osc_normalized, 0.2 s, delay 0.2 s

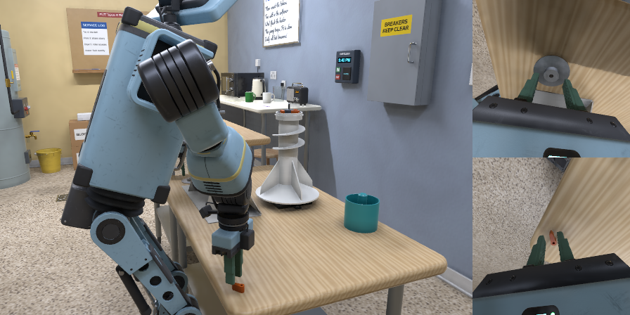R 123 -426 38, 0 0 -100, 74 67 0, 24. L 224 431 41, 0 -17 -99, 100 0 0, 48. Base. Camera -125 -1123 494, 34 91 -24, 94 -35 -1

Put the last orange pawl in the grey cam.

[-0.001, 0.003, -0.038, 0.000, 0.000, 0.000, 0.47, 0.000, 0.000, 0.000, 0.000, 0.000, 0.000, 0.13, 0.000, 0.000, 0.000]
